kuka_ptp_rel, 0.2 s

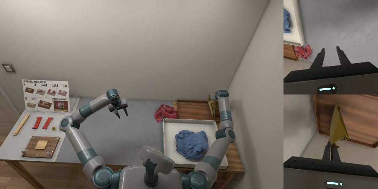R joints 79 40 -53 44 -123 67 -6, 900 -570 161, 60 -11 -79, -1 99 -14, 5. L joints 91 46 -64 111 -84 101 -98, 584 210 259, 17 -17 -97, -25 94 -21, 50. Torso joints 632. Base. Camera -287 39 1349, 71 3 -70, 5 -100 2

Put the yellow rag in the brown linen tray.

R: PTP_REL {A1 -1.58, A2 0.15, A3 -2.99, A4 5.62, A5 -5.76, A6 -0.05, A7 5.31}
R: GRIP(2.9)
